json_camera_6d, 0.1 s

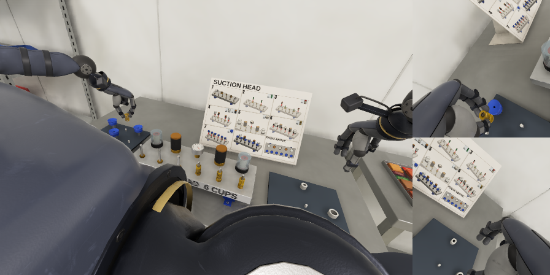R 359 54 482, -8 83 55, 32 -50 80, 52, tips 15 13 124, 24 80 126, 6 80 126, -10 40 66, -21 39 60. L -332 -96 770, -9 83 55, -74 32 -59, 9, tips 15 -35 124, 24 -59 126, 6 -58 125, -10 -43 56, -22 -42 51. Base. Camera 489, 8 -83 -55
{"right": {"position": [0.359, 0.054, 0.482], "rotation": [-0.942, -0.247, 0.227, 0.324, -0.503, 0.801], "gripper": 0.052, "thumb": [0.015, 0.013, 0.124], "index": [0.024, 0.080, 0.126], "middle": [0.006, 0.080, 0.126], "ring": [-0.010, 0.040, 0.066], "little": [-0.021, 0.039, 0.060]}, "left": {"position": [-0.332, -0.096, 0.770], "rotation": [0.667, 0.462, -0.585, -0.740, 0.319, -0.592], "gripper": 0.009, "thumb": [0.015, -0.035, 0.124], "index": [0.024, -0.059, 0.126], "middle": [0.006, -0.058, 0.125], "ring": [-0.010, -0.043, 0.056], "little": [-0.022, -0.042, 0.051]}, "base": [0.000, 0.000, 0.000]}

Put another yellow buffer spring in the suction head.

{"right": {"position": [0.359, 0.054, 0.483], "rotation": [-0.942, -0.247, 0.226, 0.324, -0.503, 0.801], "gripper": 0.052, "thumb": [0.015, 0.013, 0.124], "index": [0.024, 0.079, 0.126], "middle": [0.006, 0.079, 0.126], "ring": [-0.010, 0.040, 0.066], "little": [-0.022, 0.039, 0.059]}, "left": {"position": [-0.295, -0.089, 0.733], "rotation": [0.557, 0.502, -0.662, -0.826, 0.252, -0.504], "gripper": 0.000, "thumb": [0.016, -0.044, 0.121], "index": [0.023, -0.053, 0.124], "middle": [0.006, -0.055, 0.124], "ring": [-0.011, -0.044, 0.055], "little": [-0.022, -0.042, 0.051]}, "base": [0.000, 0.000, 0.000]}
